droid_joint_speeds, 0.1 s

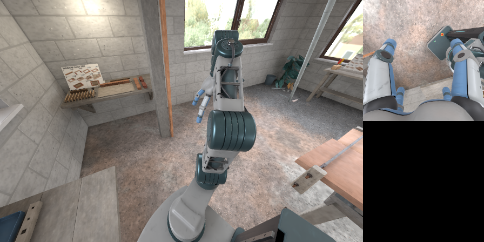R joints 84 -30 -17 84 0 113 -143, 200 -331 516, 0 0 -100, 0 100 0, 160, tips 0 -93 158, 93 0 158, 0 93 158, -93 0 158. Torso joints 579. Base. Head -48 41. Camera -5 100 840, 51 -56 -65, -74 -67 0

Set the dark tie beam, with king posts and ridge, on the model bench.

[0.00, 0.00, 0.00, 0.00, 0.00, 0.00, 0.00, 0.00, 0.000, 0.000, 0.000, 0.000, 0.000, 0.000, 0.000, 0.000, 0.000, 0.000, 0.000, 0.000, 0.000, 0.053, 0.001, 0.40, 0.00, 0.00]
